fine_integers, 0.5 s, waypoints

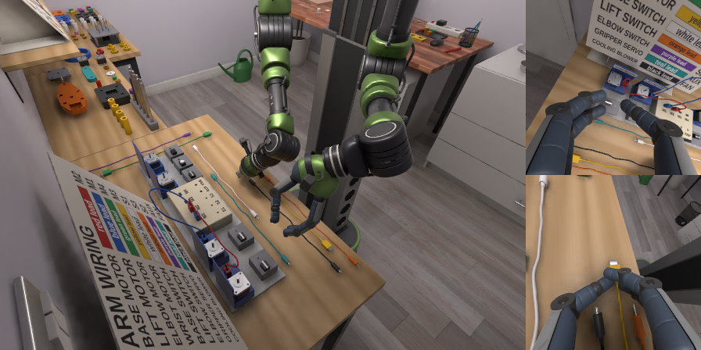R 311 -5 819, -29 -60 -74, -95 12 27, 0, tips 0 -7 142, 12 -4 142, -12 13 147. L 464 339 1016, 59 -2 -81, 25 -94 21, 19, tips 0 18 145, 12 -18 146, -12 -17 146. Base. Camera 722 606 1502, -43 -57 -70, -81 59 2
31050,-538,81946,17027,-17424,3197,0,0,-738,14190,1151,-427,14213,-1152,1319,14703,46409,33913,101647,28373,4687,9258,1894,0,1845,14535,1151,-1804,14646,-1152,-1715,14632,0,0,0

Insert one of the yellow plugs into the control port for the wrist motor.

31031,-633,83908,17043,-17423,3212,0,0,745,13481,1151,-1109,13827,-1152,-486,13859,46447,33906,101626,28382,4686,9258,1879,0,1910,14606,1152,-1827,14657,-1151,-1704,14637,-4,-1,-1
